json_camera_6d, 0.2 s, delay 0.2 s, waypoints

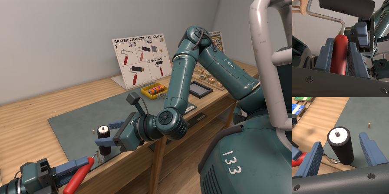R -116 109 479, -85 22 49, 33 -50 80, 62. L -163 183 427, 85 -25 46, 4 -84 -53, 24. Base. Camera 1301, 7 -84 -54
{"right": {"position": [-0.116, 0.109, 0.479], "rotation": [-0.416, -0.840, -0.348, 0.335, -0.497, 0.800], "gripper": 0.062}, "left": {"position": [-0.163, 0.183, 0.427], "rotation": [-0.520, -0.476, 0.709, 0.043, -0.844, -0.535], "gripper": 0.024}, "base": [0.000, 0.000, 0.000]}

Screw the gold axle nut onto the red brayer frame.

{"right": {"position": [-0.081, 0.093, 0.481], "rotation": [-0.628, -0.598, -0.498, 0.134, -0.714, 0.687], "gripper": 0.045}, "left": {"position": [-0.164, 0.183, 0.427], "rotation": [-0.519, -0.478, 0.708, 0.037, -0.841, -0.540], "gripper": 0.009}, "base": [0.000, 0.000, 0.000]}
